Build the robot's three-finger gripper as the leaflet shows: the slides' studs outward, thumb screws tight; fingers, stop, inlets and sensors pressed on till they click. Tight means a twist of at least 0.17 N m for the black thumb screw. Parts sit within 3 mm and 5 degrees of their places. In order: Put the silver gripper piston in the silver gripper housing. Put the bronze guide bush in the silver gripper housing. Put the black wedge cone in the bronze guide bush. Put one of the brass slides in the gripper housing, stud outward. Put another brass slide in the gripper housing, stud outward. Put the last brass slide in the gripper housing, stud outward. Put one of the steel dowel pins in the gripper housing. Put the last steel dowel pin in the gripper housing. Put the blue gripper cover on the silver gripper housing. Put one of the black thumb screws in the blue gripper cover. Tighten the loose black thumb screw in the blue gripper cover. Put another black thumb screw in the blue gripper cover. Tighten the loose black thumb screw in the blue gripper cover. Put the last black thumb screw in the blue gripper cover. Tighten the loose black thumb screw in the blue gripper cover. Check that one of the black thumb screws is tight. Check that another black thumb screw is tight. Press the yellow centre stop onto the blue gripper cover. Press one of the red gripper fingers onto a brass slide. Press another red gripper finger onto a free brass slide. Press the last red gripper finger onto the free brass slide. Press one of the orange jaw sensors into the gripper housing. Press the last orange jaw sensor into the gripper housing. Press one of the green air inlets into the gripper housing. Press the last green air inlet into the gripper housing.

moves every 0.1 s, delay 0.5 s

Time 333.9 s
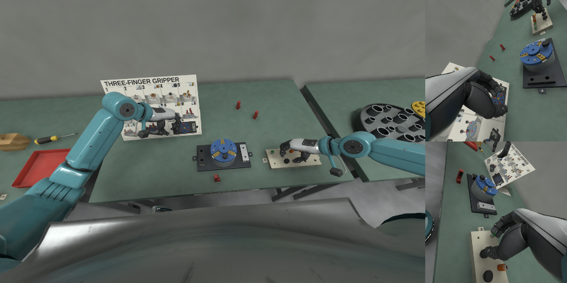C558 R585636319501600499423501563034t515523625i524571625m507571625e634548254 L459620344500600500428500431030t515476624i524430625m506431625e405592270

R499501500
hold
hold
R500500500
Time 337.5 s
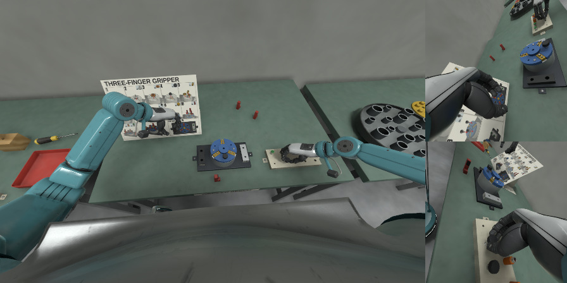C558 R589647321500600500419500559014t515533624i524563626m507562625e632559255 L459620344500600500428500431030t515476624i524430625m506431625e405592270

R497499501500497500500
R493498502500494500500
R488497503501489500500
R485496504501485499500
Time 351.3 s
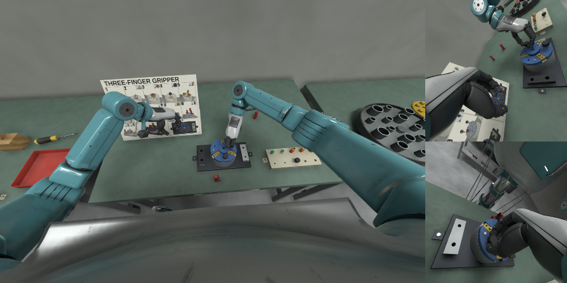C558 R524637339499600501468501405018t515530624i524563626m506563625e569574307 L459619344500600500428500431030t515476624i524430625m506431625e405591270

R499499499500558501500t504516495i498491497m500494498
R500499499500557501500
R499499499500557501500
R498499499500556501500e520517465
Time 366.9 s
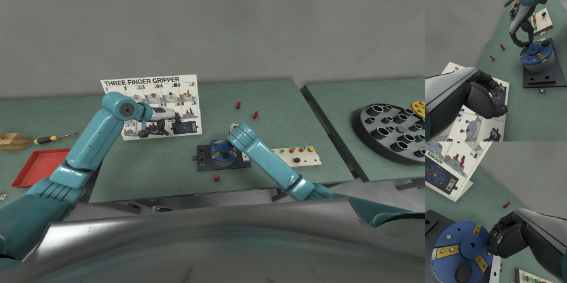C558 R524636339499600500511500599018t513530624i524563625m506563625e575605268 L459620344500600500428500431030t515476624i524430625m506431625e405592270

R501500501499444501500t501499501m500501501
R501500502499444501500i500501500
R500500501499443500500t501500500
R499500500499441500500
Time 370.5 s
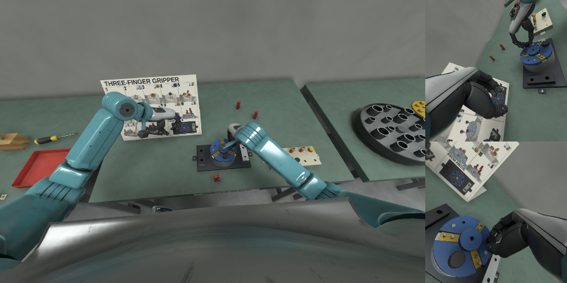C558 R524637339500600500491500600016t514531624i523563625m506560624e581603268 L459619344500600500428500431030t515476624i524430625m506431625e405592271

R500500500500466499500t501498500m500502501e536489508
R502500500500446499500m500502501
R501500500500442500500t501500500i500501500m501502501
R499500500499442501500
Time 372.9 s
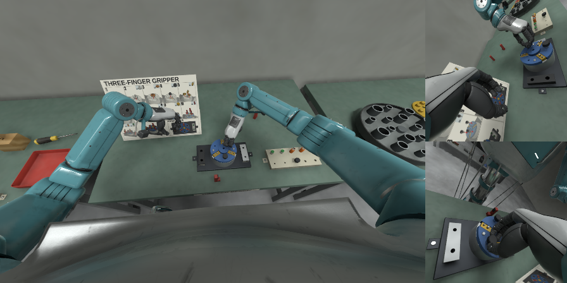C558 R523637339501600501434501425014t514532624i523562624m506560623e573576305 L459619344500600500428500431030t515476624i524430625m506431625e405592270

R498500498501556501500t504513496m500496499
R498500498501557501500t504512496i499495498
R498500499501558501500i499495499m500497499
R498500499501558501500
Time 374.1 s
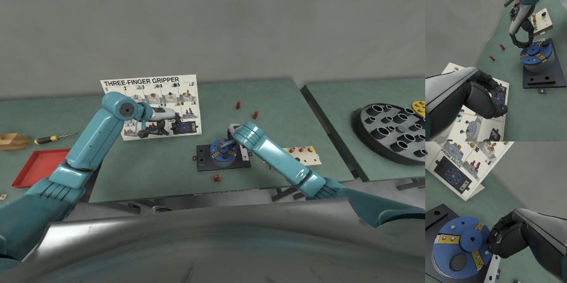C558 R524637339500600499506501600015t513532624i524563624m505560624e582602271 L459619344500600500428500431030t515476624i524430625m506431625e405592271

R500499501500443501500i500499500
R501499501500444501500t500498500i500500501m500502500
R501498502500445501500i500501500
R500498501499444501500t501498500i500501500
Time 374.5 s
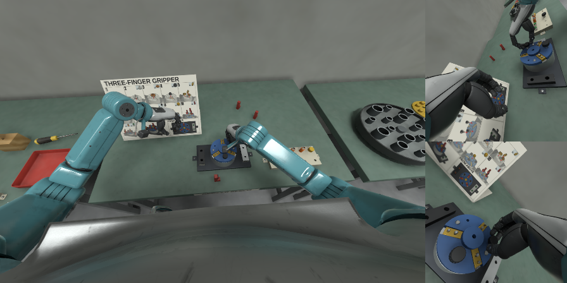C558 R524637339501600499469501595020t514529624i524565625m505563624e585601271 L459619344500600500428500431030t515476624i524430625m506431625e405592271

R499499500499443501500t501501500i500499500m501501501
R499500500499442501500t501504501i500498501m501498502
R499500500499444500500i500497501m501497501
R499499500499461500500t500504500i500496500m500495500
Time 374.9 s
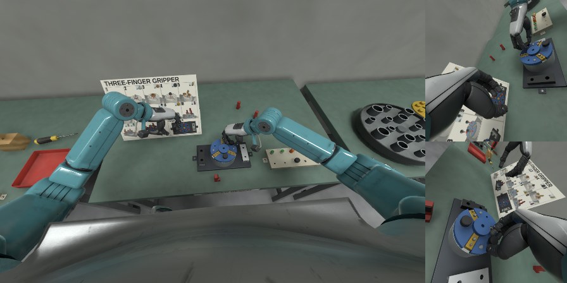C558 R524637339502600500409501542022t514528624i524565625m505565624e599588282 L459619344500600500428500431030t515476624i524430625m506431625e405592270

R499499500500484500500t500502499i500499499m500499499
R500500499501515500500t501510497i499496498m500496498
R500500499501541500500t501518494i499493497m500494497
R500500500500554500500t503526491i498489497m499490496
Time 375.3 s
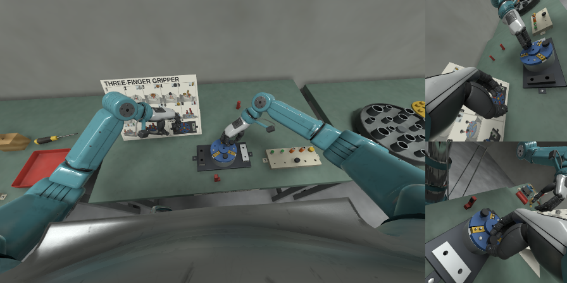C558 R524637339501600500407501462021t515529624i524564625m506565626e591580295 L459619344500600500428500431030t515476624i524430625m506431625e405592270

R500499500500557500500t505527489i498487496m499489495
R499499499500557501500m499488495e523517465
R499499500501556501500t506524491e509525463
R499499500501556501500t507522492i498489496m500490496
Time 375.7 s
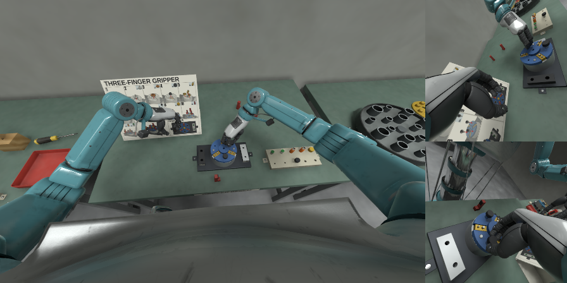C558 R524637339501600500410501457016t514530624i523561625m506562624e585579299 L459619344500600500428500431030t515476624i524430625m506431625e405591270

R499499500501557500500t508521493i498490497
R499500501501558500500t509519493i498492497m500491496
R499500501501558500500t511517495i498493498m499491497
R500499501501543499500t513515496i499495499m499492497
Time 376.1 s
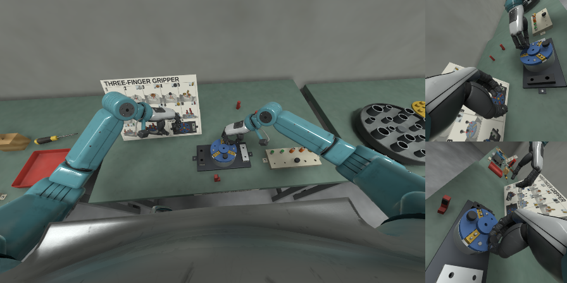C558 R524637339501600499406501535013t512533623i524560625m506561624e598584286 L459619344500600500428500431030t515476624i524430625m506431625e405592270

R500499500501521499500t515514496m499493497
Rt514513497i499495498
Rt513511497i498496498m500494497
hold
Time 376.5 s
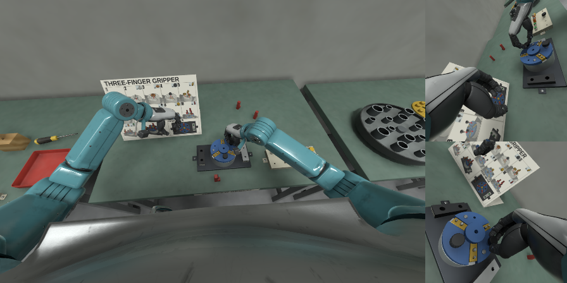C558 R524637339500600499461501592012t508533623i524559624m507562625e592597274 L459620344500600500428500431030t515476624i524430625m506431625e405592270

Rt507507499i499497499m500497499
Rt501502500i500499500m500499500
Rt499500500i501500500m500501500
Rt500499500i500501500m500501500
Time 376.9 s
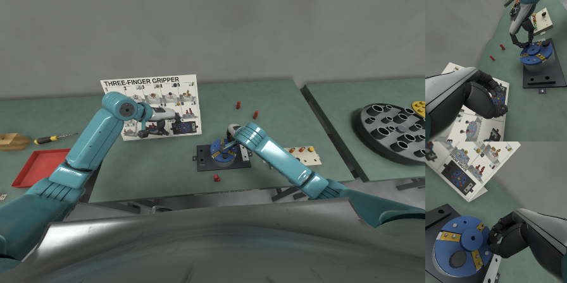C558 R524637339500600500489500599013t510533624i525560625m506561625e583602269 L459619344500600500428500431030t515476624i524430625m506431625e405592270

Rt501498500i500502500m500502500
Rt501498500i500503500m500502500
Rt502496500i500506500m500505500
Rt504497500m500504500
Ri499503500m500502500
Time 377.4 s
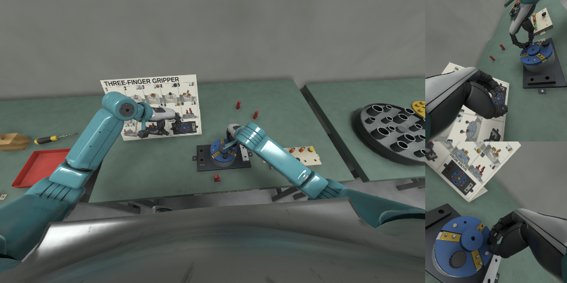C558 R524637339500600500489500599015t509531624i525561625m506562625e583602270 L459619344500600500428500431030t515476624i524430625m506431625e405592270

Rt504499500i499501500
hold
hold
R501497500t501496500i500504500m500504500
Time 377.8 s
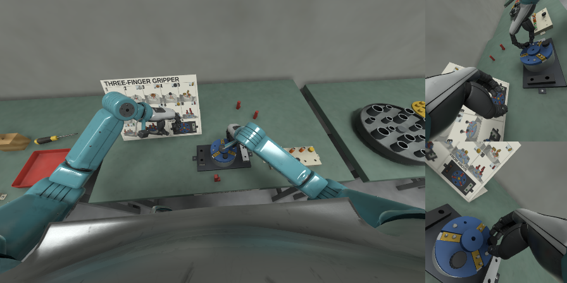C558 R524637339500600500489500599023t510528624i525565625m506566625e583602270 L459620344500600500428500431030t515476624i524430625m506431625e405592270

R502490500500499500500
R508485499500497500500
R525489494500491500500
R542497490500484500500
R552502487500481500500
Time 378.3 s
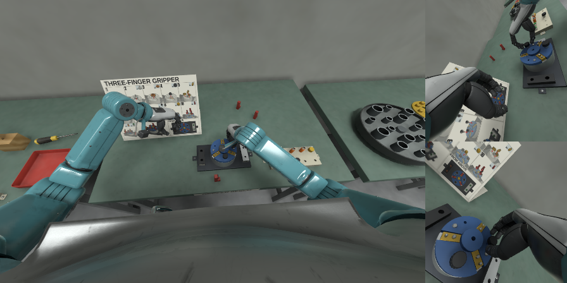C558 R524637339500600500489500599026t515526624i524567625m506567625e583602270 L459620344500600500428500431030t515476624i524430625m506431625e405592270

R554502487499480500500
R554502487499480500500
R554501487499480501500
R554501487499481501500
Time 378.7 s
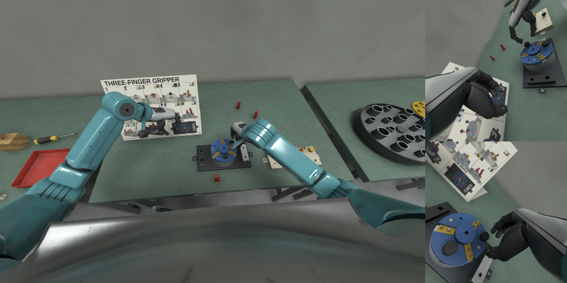C558 R531632337501600500480500598033t515523624i524571625m506571625e589600269 L459620344500600500428500431030t515476624i524430625m506431625e405592270

R554501487500481500500
R554502487500480500500
R554502487499480500500
R554502488499481500500
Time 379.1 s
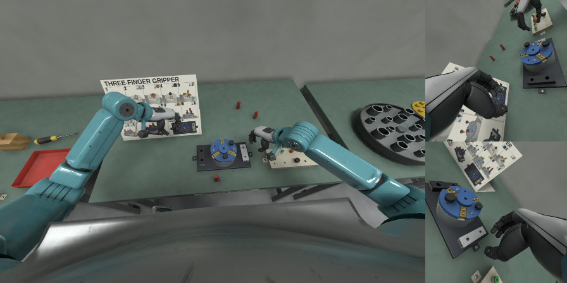C558 R553633331501600500452500588033t515523624i524571625m506571625e614586260 L459620344500600500428500431030t515476624i524430625m506431625e405592270

R552503488499482501500
R549505490500482501500
R542509493500483501500
R524514499500489500500
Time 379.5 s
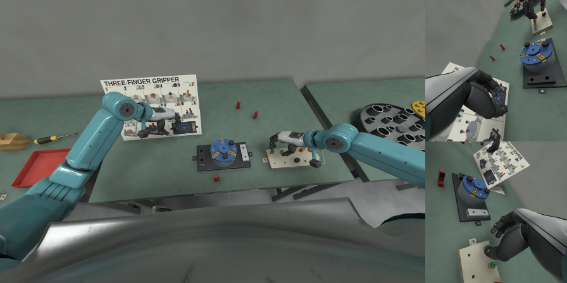C558 R576634325501600500429500571033t515523624i524571625m506571625e630562255 L459620344500600500428500431030t515476624i524430625m506431625e405592270

R506517504500495500500
R498512505
R498506503
R499502501
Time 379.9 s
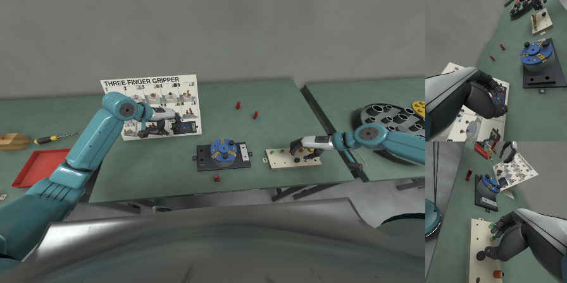C558 R598635321500600500413500550033t515523624i524571625m506571625e634549253 L459620344500600500428500431030t515476624i524430625m506431625e405592270

hold
hold
hold
R500501500
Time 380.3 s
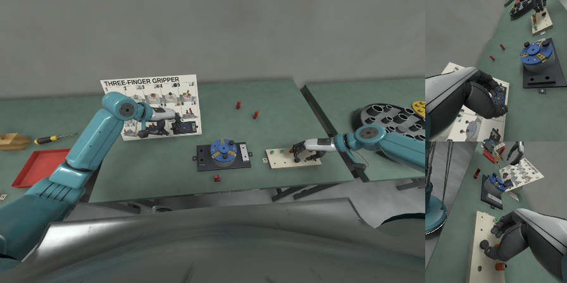C558 R601641322500600500410500544033t515523624i524571625m506571625e633557254 L459620344500600500428500431030t515476624i524430625m506431625e405592270

R500506500
R500511500500499500500
R500515500
R500516501
R500514501
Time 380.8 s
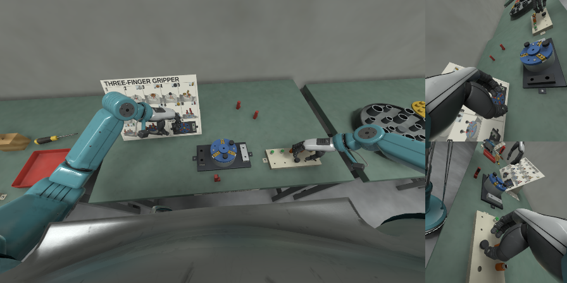C558 R601641322500600500410500544033t515523624i524571625m506571625e632557254 L459620344500600500428500431030t515476624i524430625m506431625e405592270

R500511500
hold
R500502499
hold
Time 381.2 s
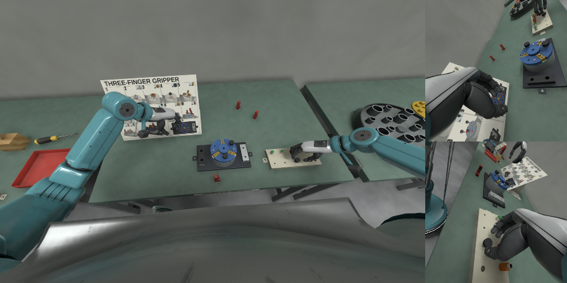C558 R601646322500600500410500543033t515523624i524571625m506571625e631561254 L459620344500600500428500431030t515476624i524430625m506431625e405592270

Rt500504500i500496500m501495500
hold
Rt500504500i500496500
Rt500503500i500496500m500495500
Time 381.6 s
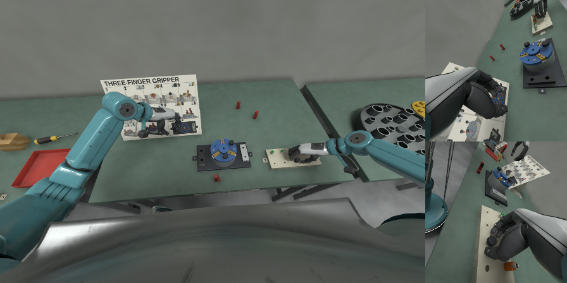C558 R601650322500600500410500543033t515523624i524571625m506571625e629565255 L459620344500600500428500431030t515476624i524430625m506431625e405592270

Rt500503500i500496500m500495500
Rt500503500i500496500m500495500
Rt500503500i500495500m500495500
Rt500504500i500495500m500495500
R500499501t500499500i500495500m499500500
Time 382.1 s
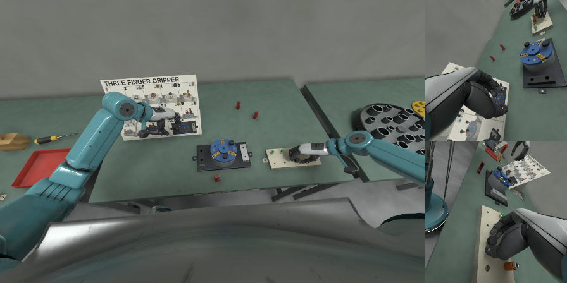C558 R601650322500600500410500543026t515526624i524567625m507566625e629565255 L459620344500600500428500431030t515476624i524430625m506431625e405592270

R500497501t499500500i500499500m500499499
R500494500t500506498i499499499m499497498
R500491500t501511497i499497499m500494498
R500489500t501509498i499497499m500495499
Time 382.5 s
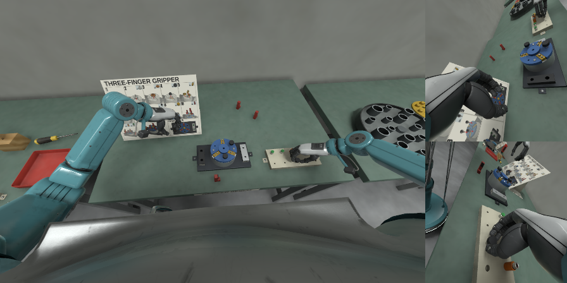C558 R601650322500600500410500543018t516529624i524562625m507561625e629565255 L459620344500600500428500431030t515476624i524430625m506431625e405592270

R500489500t501509498i499496499m500495498
R500492500
R500496500
hold
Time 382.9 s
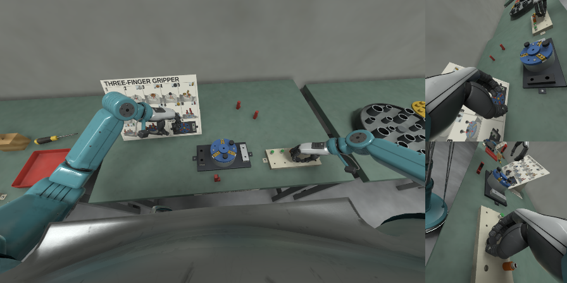C558 R601649322500600500410500543017t515528624i524560625m507560625e630564254 L459620344500600500428500431030t515476624i524430625m506431625e405592270

hold
hold
R495494501500497500500
R488487501501493500500
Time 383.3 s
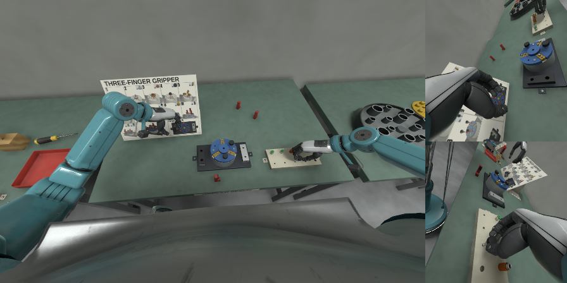C558 R601644322500600500410500543015t516530624i523560625m507560625e631561254 L459620344500600500428500431030t515476624i524430625m506431625e405592270

R479478502501489500500
R472471504502485500500
R468467504502482500500
R467466504502480499500
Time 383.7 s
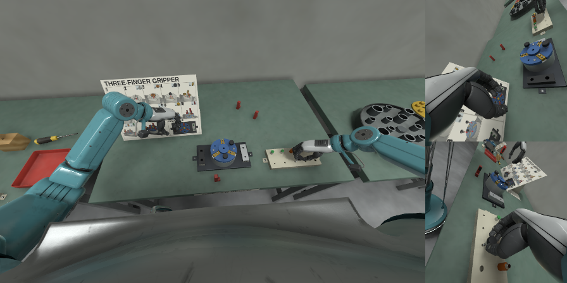C558 R601644322500600500410500543015t516530624i523560625m507560625e631560254 L459620344500600500428500431030t515476624i524430625m506431625e405592270

R466469504502480499500
R466473505502480499500
R466477505501481500500
R466482504501481499500
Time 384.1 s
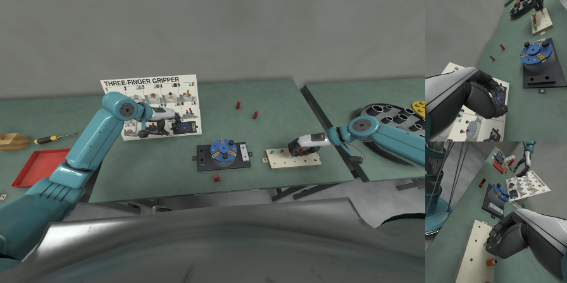C558 R591634324500600502403500526015t516530624i523560625m506560625e632558256 L459620344500600500428500431030t515476624i524430625m506431625e405592270

R465487504502480499500
R465491504502480499500
R466496505502481499500
R466500504502481498500t499508498
